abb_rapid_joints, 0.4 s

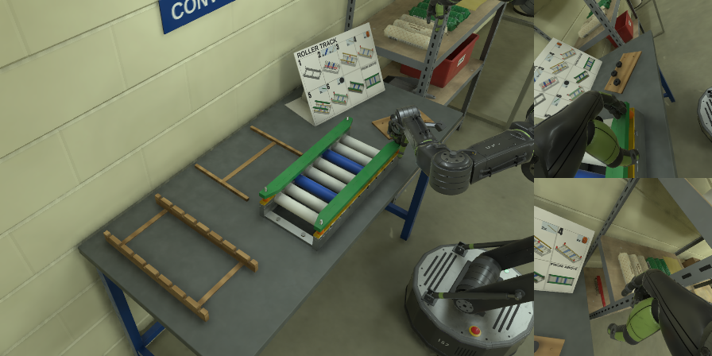R joints 110 42 -90 90 -112 101 -98, 564 -263 352, 0 0 -100, 77 -64 0, 34, tips 15 13 124, 15 81 126, 6 44 74, -10 40 66, -21 39 60. L joints 90 70 -101 118 98 -46 -22, 406 208 139, -1 0 -100, -42 91 1, 63, tips 15 -7 125, 24 -87 125, 7 -84 125, -10 -40 66, -22 -39 60. Torso joints 473. Base. Camera 4 1422 1156, 45 -56 -70, -78 -63 0
T_ROB_R: MoveAbsJ [110.0,41.8,-89.8,90.4,-112.5,100.8,-97.8], vmax, fine, tool0;
T_ROB_R: g_MoveTo 34.3;
T_ROB_R: Set_thumb [15.4,12.9,124.4];
T_ROB_R: Set_index [15.4,80.6,125.8];
T_ROB_R: Set_middle [6.4,43.8,74.2];
T_ROB_R: Set_ring [-9.6,40.2,65.9];
T_ROB_R: Set_little [-21.1,38.9,59.6];
T_ROB_L: MoveAbsJ [89.9,69.8,-100.9,118.1,98.2,-45.6,-22.5], vmax, fine, tool0;
T_ROB_L: g_MoveTo 62.9;
T_ROB_L: Set_thumb [14.7,-7.4,124.6];
T_ROB_L: Set_index [23.9,-86.8,125.3];
T_ROB_L: Set_middle [6.8,-83.7,124.8];
T_ROB_L: Set_ring [-9.7,-40.0,65.8];
T_ROB_L: Set_little [-21.6,-39.4,59.6];
Set_torso [473.2];
Set_base [0.0,0.0,0.0];

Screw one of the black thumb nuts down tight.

T_ROB_R: g_MoveTo 34.2;
T_ROB_R: Set_thumb [15.4,13.1,124.4];
T_ROB_R: Set_index [15.4,80.4,125.8];
T_ROB_R: Set_middle [6.4,44.0,73.6];
T_ROB_R: Set_ring [-9.7,39.9,65.1];
T_ROB_R: Set_little [-20.7,39.3,59.7];
T_ROB_L: MoveAbsJ [89.8,66.3,-100.5,128.4,60.8,-51.3,39.3], vmax, fine, tool0;
T_ROB_L: g_MoveTo 63.7;
T_ROB_L: Set_thumb [14.7,-7.5,124.6];
T_ROB_L: Set_index [24.0,-86.7,125.3];
T_ROB_L: Set_middle [6.7,-86.1,125.7];
T_ROB_L: Set_ring [-9.8,-40.7,65.1];
T_ROB_L: Set_little [-21.2,-39.3,58.9];
Set_base [-0.2,-0.2,0.0];
